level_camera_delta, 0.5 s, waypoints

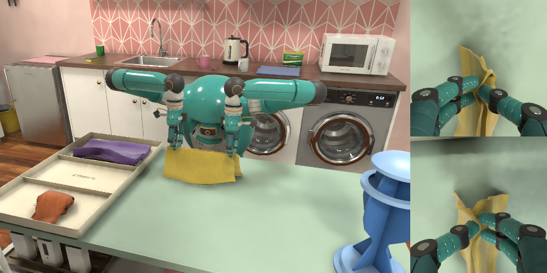R -108 494 1016, -2 100 -5, 26 5 97, 0, tips 0 -8 143, 12 8 145, -12 9 146. L 97 492 961, -1 100 -5, -26 -5 -96, 0, tips 0 8 142, 12 -7 144, -12 -10 145. Base. Camera 1408, 0 41 91, 100 -1 0

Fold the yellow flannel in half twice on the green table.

R493462468490500503500t500520489i500485493m500483492 L490463467490500503500t500482490i500514493m500517492 B500500500
